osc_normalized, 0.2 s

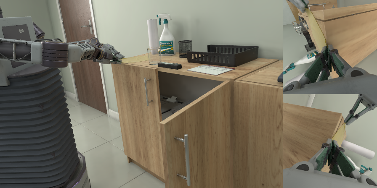R 503 353 816, 45 76 -46, 24 40 89, 2. L 490 537 809, 83 -34 -44, -41 17 -90, 3. Camera 850 -1162 1091, -13 94 -31, 99 11 -11

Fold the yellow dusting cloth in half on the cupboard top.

[0.000, 0.000, 0.000, -0.007, 0.000, 0.000, 1.00, 0.000, 0.000, 0.000, 0.000, 0.000, 0.000, 0.92]
